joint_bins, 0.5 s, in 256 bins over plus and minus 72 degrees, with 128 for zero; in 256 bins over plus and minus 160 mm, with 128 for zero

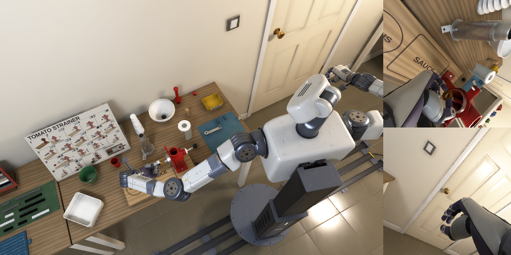R joints 80 101 -96 126 47 -21 40, 476 -397 1124, 37 8 -93, 91 19 38, 8, tips 15 35 125, 23 59 125, 6 59 125, -10 40 66, -22 39 60. L joints -30 58 29 46 118 -97 37, 243 602 953, 30 -95 -2, -23 -9 97, 12, tips 18 -27 106, 18 -63 108, 6 -45 64, -10 -42 57, -22 -42 52. Torso joints 840. Base. Camera -349 435 2270, 51 -2 -86, -17 -98 -7

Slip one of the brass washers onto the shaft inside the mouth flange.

128 128 128 128 128 128 128 23 128 128 128 128 128 128 128 128 128 128 128 128 128 128 128 127 127 129 130 129 128 128 22 128 128 128 128 128 128 128 128 128 128 128 128 128 128 128 128 128 128 128
